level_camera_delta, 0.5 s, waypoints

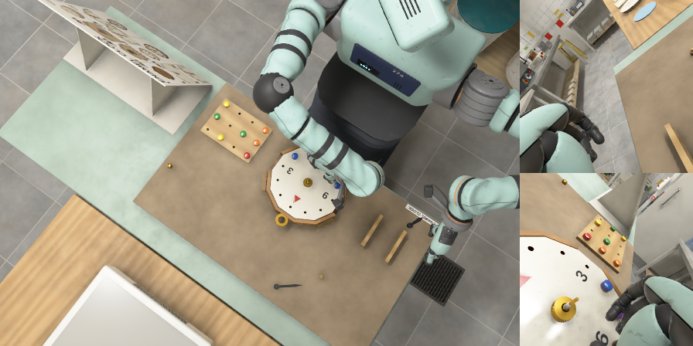R 179 1219 310, 0 100 -1, -69 1 73, 15, tips 14 20 91, 14 59 92, 5 37 62. L 428 1148 107, 0 100 0, 27 0 96, 24, tips 14 -14 90, 13 -65 92, 5 -36 62. Base. Camera 1289, 1 97 24, 100 -1 0

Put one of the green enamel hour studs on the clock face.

R332505606501546499501t500500500i500500500m500500500 L500500500500500500501t500500500i500500500m500500500 B500500500
